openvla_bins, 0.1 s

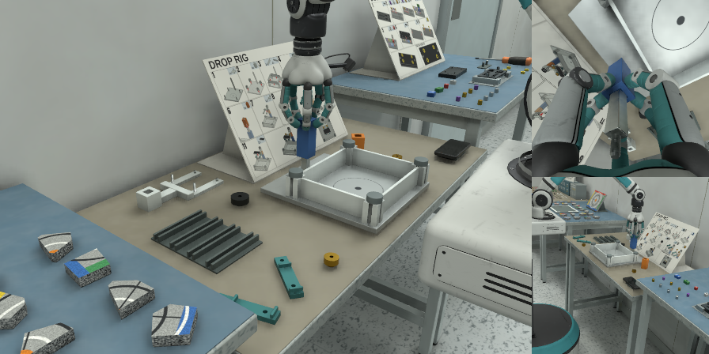R 89 -126 1047, 2 90 44, -61 36 -70, 29, tips 0 -25 147, 22 -8 146, 12 17 147, -13 17 147, -20 -7 146. Base. Camera 471, 0 -91 -42

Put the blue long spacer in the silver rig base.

128 130 129 128 128 128 22 128 128 128 128 128 128 128 128 128 128 128 128 128 128 128 128 128 128
